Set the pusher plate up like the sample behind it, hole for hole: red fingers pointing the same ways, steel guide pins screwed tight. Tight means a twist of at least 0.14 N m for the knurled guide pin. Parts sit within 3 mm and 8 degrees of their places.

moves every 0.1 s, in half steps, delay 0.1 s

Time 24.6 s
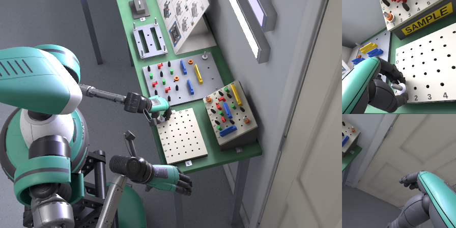C558 R479835389500600500599500514096t515488623i521606624m504606625r487607622l472604602e422811309 L469914498501600502413502451016t516471624i524439625m506439625r490460564l479461557e372881520

L497500500497626500500t499485495r500500497l501500498
L497500500497620500500l500500498
L497500500497612500500t498486496r500500497l500500498
L497500500497604500500e560402563
L498500503498598499500r500499497l500499498e562432537
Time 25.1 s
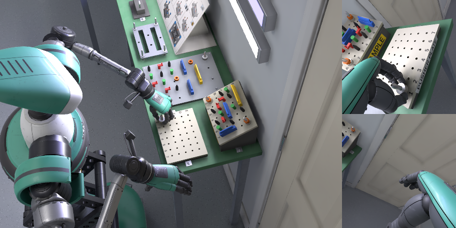C558 R479835389500600500599500514096t515488623i521606624m504606625r487607622l472604602e422811309 L469914497501600501414500551016t515470624i523439625m505439625r490460560l479460554e375853550

L498500506498596499500
L501500506497604500500
L500500503497616500500r499499498l500499499
L500500503497624500500
L500500503500626500500
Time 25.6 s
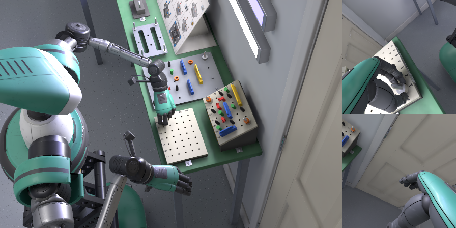C558 R479835389500600500599500514096t515488623i521606624m504606625r487607622l472604602e422811309 L469914498501600499488501599016t515470624i523439625m505439626r490459557l478459552e390851551

L502500501500626500500r500498499l500499499
L502500501502624501500t500488496i499508497m500509496r500499499l500500499
L502498501502592501500t500494498i500504499m500504498
L502498501502548501500t500499500i500499500m500499500r500501500l500501501
Lt500501500r500501501
